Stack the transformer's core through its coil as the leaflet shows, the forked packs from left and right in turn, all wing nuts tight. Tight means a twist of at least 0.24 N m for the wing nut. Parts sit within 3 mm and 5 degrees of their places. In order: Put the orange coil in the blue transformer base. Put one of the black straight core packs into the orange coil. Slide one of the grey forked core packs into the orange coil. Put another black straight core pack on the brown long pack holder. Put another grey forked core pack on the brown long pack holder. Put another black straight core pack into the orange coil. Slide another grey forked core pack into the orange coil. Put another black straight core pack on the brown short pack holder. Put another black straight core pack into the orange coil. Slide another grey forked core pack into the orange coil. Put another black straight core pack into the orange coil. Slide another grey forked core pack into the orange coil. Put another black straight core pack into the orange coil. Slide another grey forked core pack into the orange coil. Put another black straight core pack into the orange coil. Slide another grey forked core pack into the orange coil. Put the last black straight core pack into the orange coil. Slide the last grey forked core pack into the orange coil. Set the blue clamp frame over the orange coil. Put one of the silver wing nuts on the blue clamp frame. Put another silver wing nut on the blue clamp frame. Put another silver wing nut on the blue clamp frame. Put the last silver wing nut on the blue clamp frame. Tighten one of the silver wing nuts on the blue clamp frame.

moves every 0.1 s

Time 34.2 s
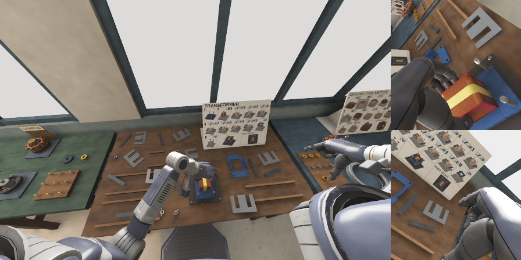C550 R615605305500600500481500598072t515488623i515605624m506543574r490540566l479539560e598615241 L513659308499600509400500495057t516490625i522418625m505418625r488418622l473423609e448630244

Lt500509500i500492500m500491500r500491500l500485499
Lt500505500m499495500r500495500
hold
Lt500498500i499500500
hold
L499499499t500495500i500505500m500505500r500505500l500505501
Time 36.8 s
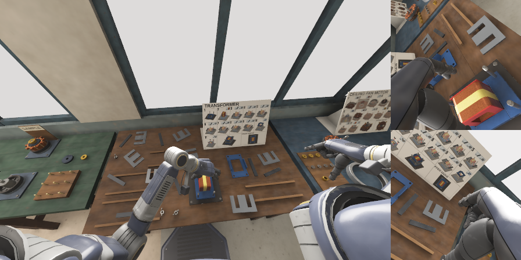C550 R616605305500600500481500598072t515488623i515605624m506543574r490540566l479539560e598615241 L513650308499600509400500494096t515511623i524395624m506394626r490460568l478461561e449630247

L489498496499494499500t500484501i500512501m500511499l501500498
L482496493498490499500t500486501i500513501m500511500
L475494491498487499500t500489500i500511500m500512500
L472494490498485499500t500487500i500511500m500512500
L473494489498484500500t500487500i500510500m500512500
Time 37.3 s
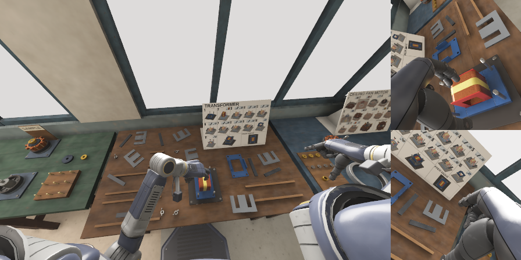C550 R615605305500600500481500598072t515488623i515605624m506543574r490540566l479539560e598615241 L502647304500600505404501472059t515488625i524415626m506414625r490459567l479461560e447631236

L473494489497484500500t500489500i500511500m500512500
L473494489497484499500t500492500i500511500m500512500
L473495488498484499500t500498500i500505500m500505500
L472496487498484500500t500498500i500504500m500505500
L472499487498484500500t501494499i500505499m500503499r500500499l500500499
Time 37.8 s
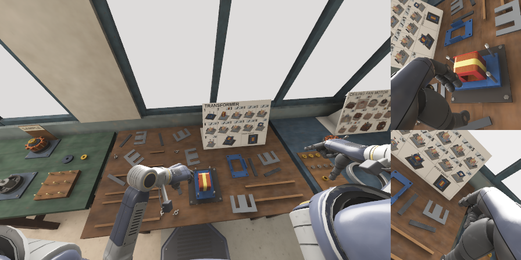C550 R616605305500600500481500598072t515488623i515605624m506543574r490540566l479539560e598615241 L487644297500600501417501444038t515480625i524426626m506426625r490459567l479461560e446629221

L475503487499485500500t500499500i500502500m500502500l500500499
L476505488500485500500t500493499i500504499m500503499
L475505487500484500500t500502500i500499500m500500501l500500501
L474505487500484501500t500502500l500500501
L474506488500484501500
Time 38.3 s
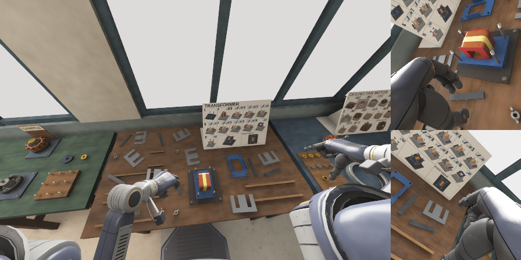C550 R616605305500600500481500598072t515488623i515605624m506543574r490540566l479539560e598615242 L473646291500600500438500422034t515477624i524428625m506428626r490460566l479461560e447623202

L474506488500484500500
L475506487500484500500
L475506487500484500500
L475507487500484500500
L476509487500484500500
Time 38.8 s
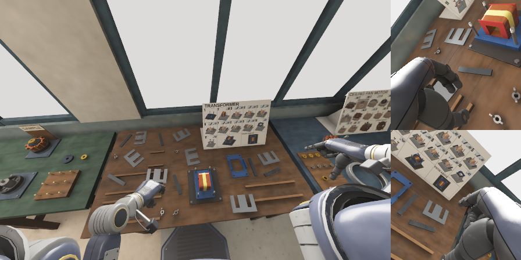C550 R616604305500600500482500598072t515488623i515605624m506543574r490540566l479539560e599615242 L460649284501600500465500406035t515478624i524428625m506428626r490460566l479461560e453612187

L476509487500484501500
L476508487500484501500
L475507487500484500500
L474507487500484500500
L475508488500484500500
